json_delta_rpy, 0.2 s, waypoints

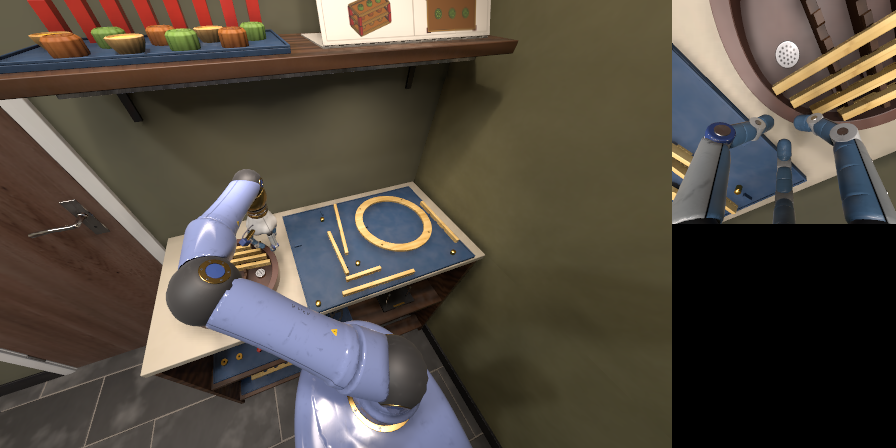R 537 181 930, 0 0 -100, 91 41 0, 27, tips 0 -22 147, 18 11 147, -18 11 146. Base. Camera 15 124 1531, 65 -23 -73, -33 -94 0

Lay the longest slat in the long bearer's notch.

{"arm": {"position": {"x": 7.7, "y": -47.2, "z": -0.3}, "rotation": {"roll": -0.5, "pitch": 0.2, "yaw": 10.0}, "thumb": {"thumb_x": 0.0, "thumb_y": 0.5, "thumb_z": -0.7}, "index": {"index_x": -0.1, "index_y": 0.0, "index_z": 0.2}, "middle": {"middle_x": -0.1, "middle_y": 0.1, "middle_z": 0.0}}, "base": {"forward": -0.1, "left": 0.1, "turn_left": 0.0}}
